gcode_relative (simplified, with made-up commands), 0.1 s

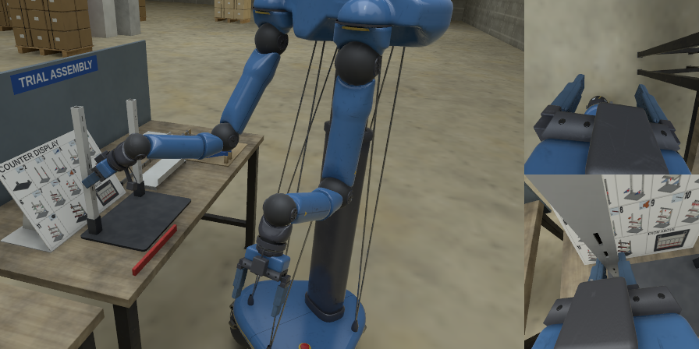R 706 -236 939, 55 -55 -63, -71 -70 -1, 25. L 463 396 859, 31 14 -94, 51 -86 4, 94. Base. Camera 855 1041 1537, -47 -77 -42, -86 50 4

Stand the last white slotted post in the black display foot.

T1 G91 G1 X0.3 Y0.2 Z-1.0 A0.0 B0.0 C0.0 S0.3
